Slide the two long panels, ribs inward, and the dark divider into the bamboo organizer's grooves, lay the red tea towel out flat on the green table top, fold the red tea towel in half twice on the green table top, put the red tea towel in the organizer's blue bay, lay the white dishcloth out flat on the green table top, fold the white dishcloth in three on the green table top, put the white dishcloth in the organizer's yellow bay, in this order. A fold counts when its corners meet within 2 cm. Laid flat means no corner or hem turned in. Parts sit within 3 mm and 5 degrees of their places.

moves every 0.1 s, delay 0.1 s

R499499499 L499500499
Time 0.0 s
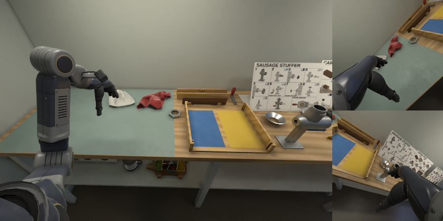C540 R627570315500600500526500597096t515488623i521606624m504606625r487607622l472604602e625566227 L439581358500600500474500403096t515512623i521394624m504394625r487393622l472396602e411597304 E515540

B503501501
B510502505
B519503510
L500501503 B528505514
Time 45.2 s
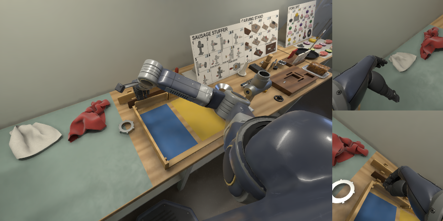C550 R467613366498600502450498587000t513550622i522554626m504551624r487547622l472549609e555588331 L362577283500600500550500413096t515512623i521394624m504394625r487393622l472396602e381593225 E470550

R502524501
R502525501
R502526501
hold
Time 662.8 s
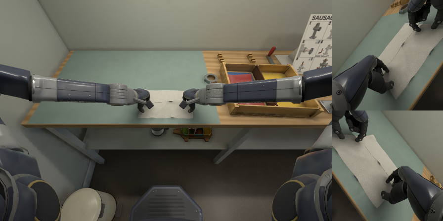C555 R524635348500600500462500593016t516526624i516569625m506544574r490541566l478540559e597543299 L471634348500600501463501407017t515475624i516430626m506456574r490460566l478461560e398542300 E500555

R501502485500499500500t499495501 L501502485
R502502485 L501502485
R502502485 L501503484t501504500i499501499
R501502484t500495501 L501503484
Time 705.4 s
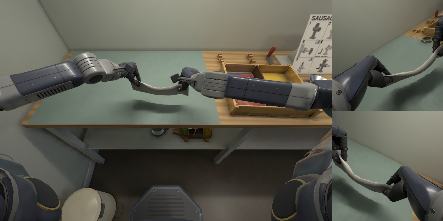C555 R510605357472593523502477597000t515534624i517547624m506545563r490543556l478542551e598555298 L465604364530595510479516404000t514462626i517449626m506455562r490457556l478459551e383549284 E500555

R479493502500507500500 L482493518500507500500
R479492502500507500500e473497519 L483492518500506500500
R479493502500507500500 L483493518500506500500
R478493502499507500500 L483493517500507500500
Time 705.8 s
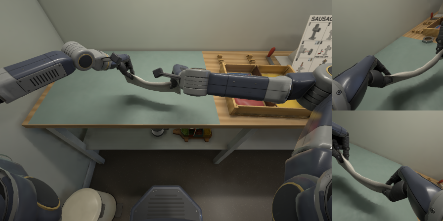C555 R501602358475593525512477597000t515534624i517547624m506545563r490543556l478542551e587554307 L457601373530595506469516406000t514462626i517449626m506455562r490457556l478459551e383552285 E500555

R476493501499507500500 L482494515500507501500
R475493501500507500500e465496515 L483494514500507501500
R475494501500508500500 L483493514500507500500
R475493500500508500500 L483493514499507500500
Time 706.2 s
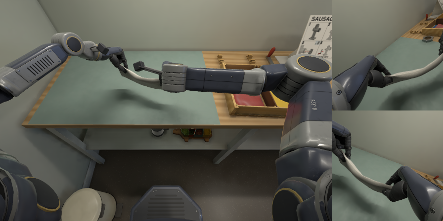C555 R491599359478594527523478595000t515534624i517547624m506545563r490543556l478542551e572553313 L449599380531595503459516410000t515462626i517449626m506455562r490457556l478459551e385558287 E500555

R475493499500507500500 L484493514499507501500e511502513
R474494499500507500500e464497507 L484493514500507501500
R474495500500507500500 L484493515500507501500
R477495500500507500500 L486495513500506500500
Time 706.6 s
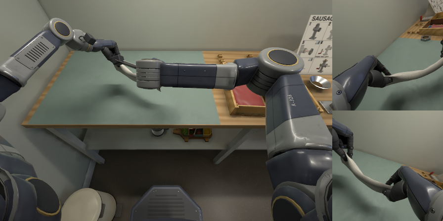C555 R477597360482594529535478591000t514534624i517547624m506545563r490543556l478542551e556553316 L440596388530595498449514415000t515462626i517449626m506455562r490457556l478459551e390559293 E500555

R481496499500506501500 L488496510500505500500
R487496499500504501500 L492496507500504501500
R494497499500502500500 L496497504
R498498498e495496500 L499497501500501500500e505498504
